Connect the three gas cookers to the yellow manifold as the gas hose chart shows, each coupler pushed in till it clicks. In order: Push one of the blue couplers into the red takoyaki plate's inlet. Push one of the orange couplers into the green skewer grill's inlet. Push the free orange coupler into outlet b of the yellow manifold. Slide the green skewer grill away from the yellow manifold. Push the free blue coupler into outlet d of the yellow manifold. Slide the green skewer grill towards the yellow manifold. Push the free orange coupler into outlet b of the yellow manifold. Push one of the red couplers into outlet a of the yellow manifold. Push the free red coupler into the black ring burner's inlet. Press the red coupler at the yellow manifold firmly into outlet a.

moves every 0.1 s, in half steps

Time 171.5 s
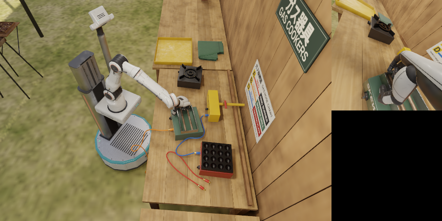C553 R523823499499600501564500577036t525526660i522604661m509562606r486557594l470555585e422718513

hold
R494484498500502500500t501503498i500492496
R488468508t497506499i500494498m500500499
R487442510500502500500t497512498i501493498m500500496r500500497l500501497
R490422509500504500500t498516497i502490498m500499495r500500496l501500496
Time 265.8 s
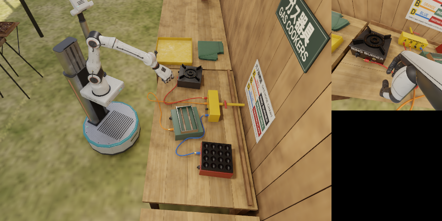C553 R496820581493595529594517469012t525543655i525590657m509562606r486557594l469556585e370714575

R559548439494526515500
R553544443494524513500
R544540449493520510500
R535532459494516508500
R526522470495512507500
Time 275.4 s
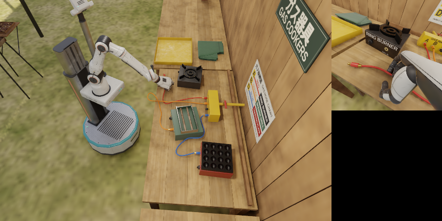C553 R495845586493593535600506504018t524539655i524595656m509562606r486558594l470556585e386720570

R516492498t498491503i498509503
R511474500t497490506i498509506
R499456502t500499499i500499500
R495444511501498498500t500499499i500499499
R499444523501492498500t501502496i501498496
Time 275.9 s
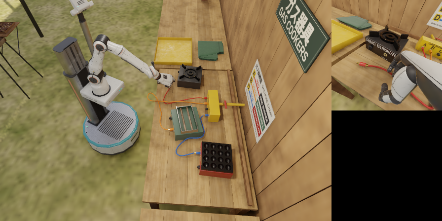C553 R496836588493593535600505506029t523532656i523601658m509562606r486558594l470556585e383718571

R501450542503484497500t501503498i501497498
R504462556506478496500t501507499i501493499
R510482563505478498500t500501500i500500499
R512498562504480500500t500505499i500495499m500500498r500500498l501500498
R511506550503482499500t500501500i500497500m499500500r500499500l501500500
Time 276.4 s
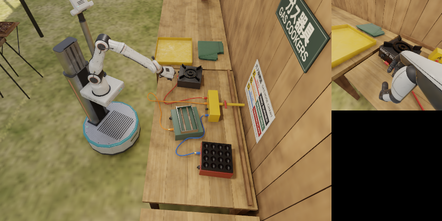C553 R499830603488593536597503524020t524538654i524596656m509562605r486557593l470556584e385719573

R509506539503486499500t501504500
R504504521t501503500i501496500m500500501r500500501l500500501
R501500507i500496500
Rt500502500i500496500
Rt500503500
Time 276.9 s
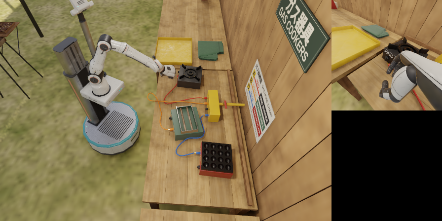C553 R500831607487592536596503529014t525541655i525591657m509562605r486557594l470556585e388720574

Rt500503498i501495498m500500499r500500499l500500499
R497496497t499500500i500499500m500500501r499500500l501500500
R499494487497508501500t500501499i500497499m499500500r500500499l501500500
R500492474495516502500t500500501i500502501m500500501r500500501l500500501
R501488463494522504500
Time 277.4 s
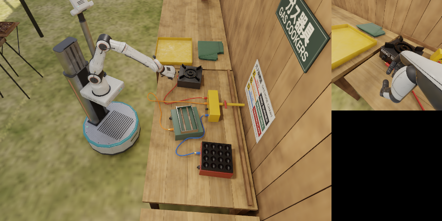C553 R500830605488593535597504523010t524544654i525588656m509562605r486557594l470556584e387720574

R500486454493526506500
R502486451491528507500
R503488449490532509500r500500499
R506490452490532509500
R509496454490532509500
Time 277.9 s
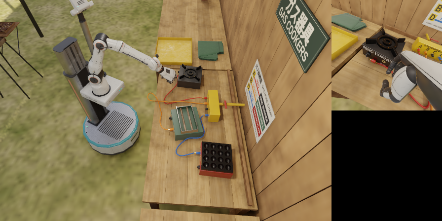C553 R502827590491594532599513491011t524543655i525590657m509562606r486557594l470556585e382718574

R515500456492530509500
R520504459492530509500
R522508459492532509500
R523510462493530510500
R521510466494526508500
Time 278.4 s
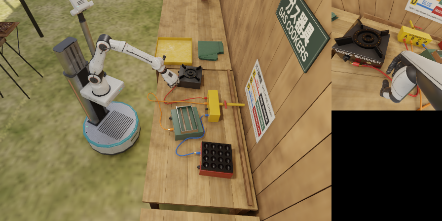C553 R508830578491595530590521462011t524543655i525590657m509562606r486557594l470556585e387720573

R517510470492524508500
R513508475493520506500
R511504481496516505500
R505502489
hold
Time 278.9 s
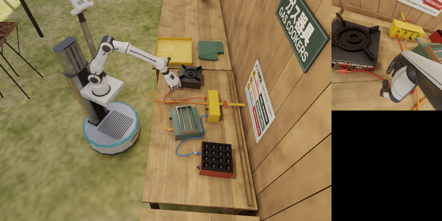C553 R511832573491595528583523449011t524543655i525590657m509562606r486557594l470556585e392723573

R498498499
hold
R499500502t500502500i500498500
R508512517497498497500t500502499i500498499m500500499l500500499
R517528531496496494500t500502500i500498500m499500500
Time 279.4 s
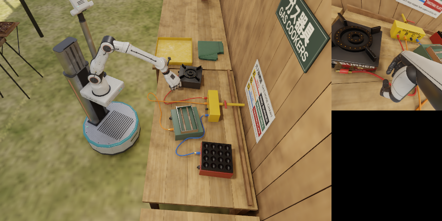C553 R513834575492596527584521450009t524545654i525588656m509562605r486557594l469556585e393723574

R517538531496498494500t500502499i500498499m500500499
R512536523497498497500t501505498i501495498m500500496r500501497l501500497
R506534511499498497500t500499500i500499500m500500501r499500500l501500500
R500528504t500502499i500497499m500500499r500500499l501500499
R497522501t499498502i499502502m500500503r500500502l500500502
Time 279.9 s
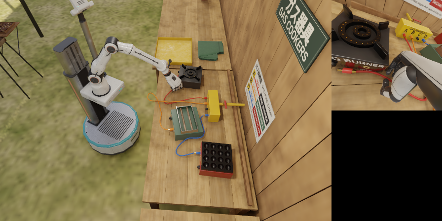C553 R516844580493597525585519451005t525548653i525585655m509561604r486557592l470556583e398727576

R498516499
R496508498t500499501i500501501
R496502498
hold
Rt500503500i500497500
Rt500505500i500495500
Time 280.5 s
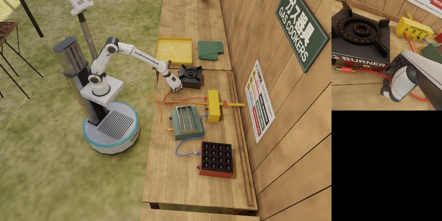C553 R516846580494597525585518451005t524547654i525586657m509561605r486557594l470556585e399727576

Rt500505500i500495500
Ri501495500
Rt500502500i501495500
Rt500503500i501495500
Rt500503500i500494500
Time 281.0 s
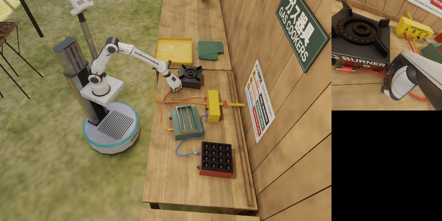C553 R516846580494597525585518451000t524552655i526580658m509561605r486557594l470556585e399727576

Rt500504500i500494499
Rt500501499i500498498
Rt501509496i502491495m500501498r500500498l501500498
Rt502515492i503485491m500499495r500500496l501500496
Rt502518491i503482490m500499495r500500496
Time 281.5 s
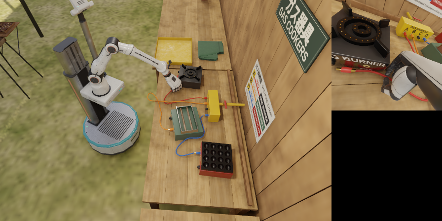C553 R516846580494597525585518451000t525554655i526577657m509562603r486557592l470556583e399727576

Rm500500495r500500496l501501496
Rt501517491i502483490m500500495r500500496l501501496
Rt500518491m500500496r500500496
Rt500518490i499483489m500500496r500501496l500501497
Rt501518490m500500496r500501496l500501497
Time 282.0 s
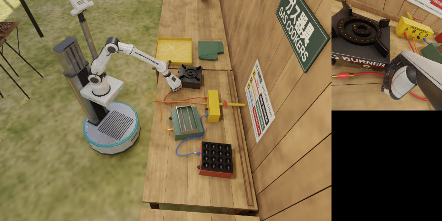C553 R516846580494597525585518451000t526555655i528575657m509561595r486557585l470557577e399727576

Rm500500496r499501496l500501497
Rm500501496r499501496l500501497
Rr499501497
Rt502517491i503484490m500501500r500501499
R498496499t500509495i501492495m500500506r500500504l501498503
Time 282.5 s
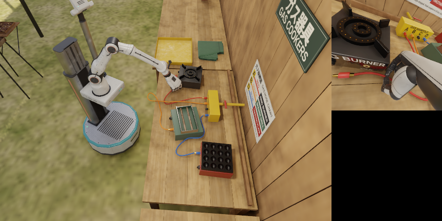C553 R516846580494597525585518451000t525555654i526575657m509562590r486559580l469559573e399727576

R496496498497502497500t500500499i500502499m500500512r500502508l501498507
R493498497491502492500t500492500i499511500m500500509r500499510
R490502498488502488500t500491500i499511499r500499504l500499503
R491504496488504488500t500492500i499509499m500500503r500500503l500499502
R493504497492502492500t499498500i499502500m500500503r500500503l500500502
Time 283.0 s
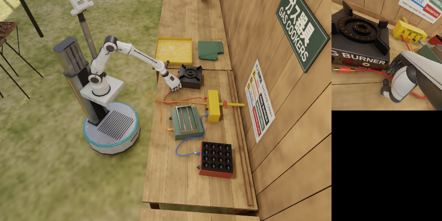C553 R515846579501598517585508448008t525546654i525588656m509562602r486558590l469556580e396725578

R496502500m499500503l500500502
R496500498498500499500t500501500m499500502l501500503
Ri500499501r500499501
Rt500505500i500496501r500499501l501500502
R497502501
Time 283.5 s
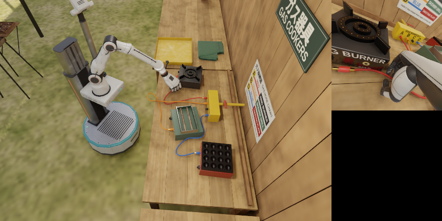C553 R515846578503599516585505448006t524547654i525587657m509561605r486557594l470556584e396725578

Ri500495500
Rt500503500i500495500
Ri500495500
Rt500503500i500495500
Rt500503500i500495500
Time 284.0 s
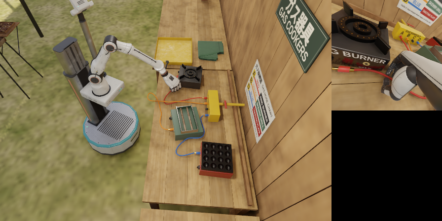C553 R515846579503599516585505448000t524552655i526581656m509561605r486557594l470556584e396725578

Rt500504500
Rt500504500i500495500
Rt501502499i501497499
Rt502509495i502490495m500501498r500501497l500500498
Rt502516491i503483491m500500495r500500496l500500496
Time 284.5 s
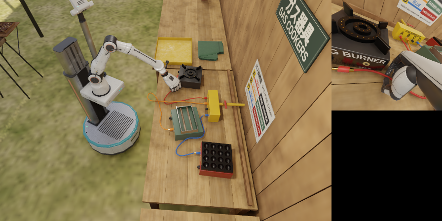C553 R515846579503599516585505448000t524553655i526580657m509561605r486557594l470556584e396725578

Rt503519489i504481489r500500496l501501496
Rt503519490i504482490m500500495r500500496l501501496
Rm500500496r500500496l501501497
Rm500500496r500501496l500501497
Rm500500496r500501496l500501497
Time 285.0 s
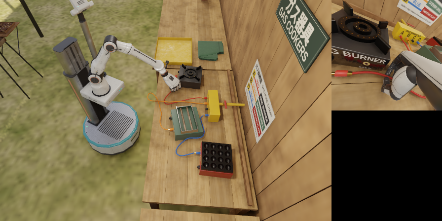C553 R515847579503599516585506448000t525554654i526578656m509562596r486557586l470557578e396725578

R495496491m500500496r499501496l500501497
R493488477m500500496r499501496l500501497
R492482459501502503500m500501496r499501497l500501497
R494482445t502517491i503484491r500501497
R497486437503502503500t501513494i502488494m500502497r500502498l500501498
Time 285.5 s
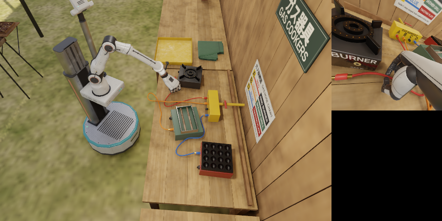C553 R514844571502599516585507447000t525554654i526579656m509563590r486559581l469559573e395724575

R498488436503504503500t501508496i502492496r500502498
R500492435501506503500
R502496435501506503500t501509496r499501499
R503500438499508502500
R503502443500510500500m500500501
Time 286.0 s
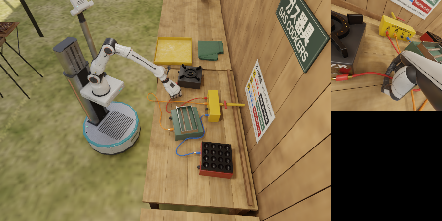C553 R515843553500598518581511443000t525554655i527579657m509564588r485561579l469560572e396725569

R505504448501510498500t501510495i501490495r500501500
R505504448498508499500t501509496i501491496
R505506448498508499500
R506504452498508499500
R503506464498508499500t501510495
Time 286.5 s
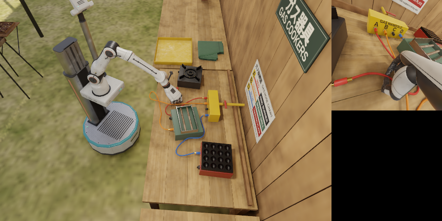C553 R517845539501598518576510436000t524553655i526579657m509564589r486561579l469560572e399728565

R499502482t501512494i502489494
Rt502514493i503487493
Rt502516492i503485492
R498498499t502518491i503484491
Rt502520490i502482490
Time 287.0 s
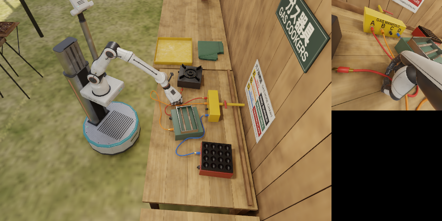C553 R517845537502599517575510434000t526553655i530578657m509564589r486561579l469560572e400729564

hold
hold
hold
hold
R497502507
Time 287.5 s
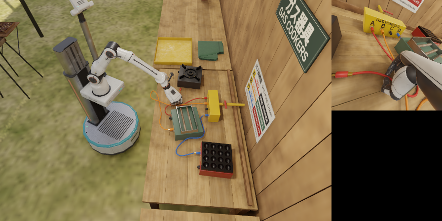C553 R517845537502599517575510434000t524554655i526578657m509564589r486561579l469560572e400729564

R495506515502498501500t503519490i504483490l500500501
R496504514t502513493i503488493m500500503r500499502l501498503
Rt501503497i501498497m500499506r500497509l501498504
Rt500496500i499505500m500496511r500498509l502495508
Rt499496500i498506500m500499512r500498507l501498509
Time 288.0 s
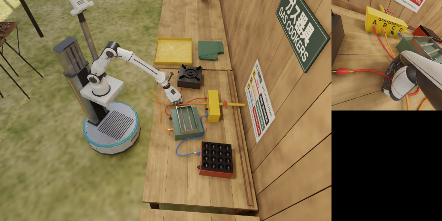C553 R517846539501599517575510435000t525552654i526580656m509562596r486558586l469557577e400729565

Rt500496501i499505501m500498506r500499505l501499507
Rt499496500i499505501m500500504r500500506l500501504
R501500498t500493500i498510501m500501504r500500507
Rt500498500i499506501r500500507
R501500498t500495500i498510501m499502503
